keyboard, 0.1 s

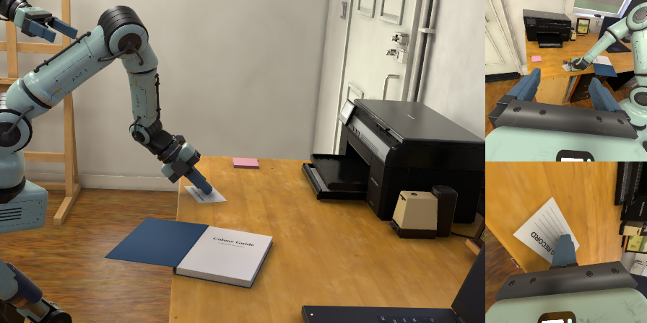R -56 547 1483, 73 68 1, 68 -73 1, 0. L -486 198 1689, 89 35 -28, -30 1 -95, 94. Camera 564, 2 30 95, 100 -7 0

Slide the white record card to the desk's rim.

R> a8 w12 e1
